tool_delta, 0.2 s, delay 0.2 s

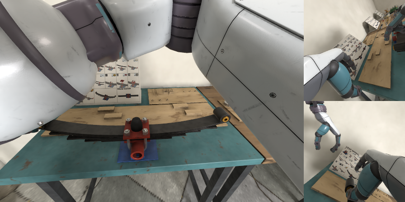R -339 206 277, -4 80 60, -5 -61 79, 47, tips 22 12 153, 21 104 155, 9 54 93. L -529 199 403, 19 97 18, -69 26 -68, 57, tips 21 -19 153, 30 -97 155, 6 -96 155. Base. Head -4 31. Camera 384, 0 52 86, 100 0 0

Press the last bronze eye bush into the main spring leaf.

R500500497491500500499t500499500i500500500m500500500 L500500500500500500499t500500500i500500500m500500500 B500500500
